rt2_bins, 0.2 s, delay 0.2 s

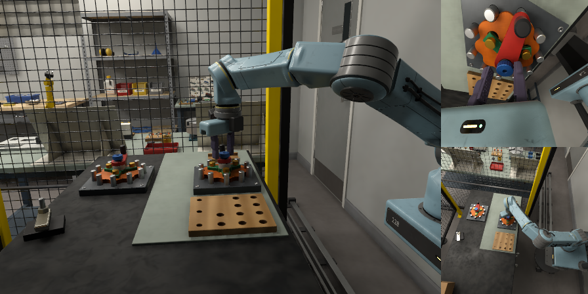R 623 -112 82, 0 0 -100, -82 -57 0, 38. Base. Camera 683 694 318, -5 -96 -27, -100 6 -3

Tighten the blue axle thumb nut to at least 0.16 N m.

0 128 128 127 128 128 128 121 128 128 128
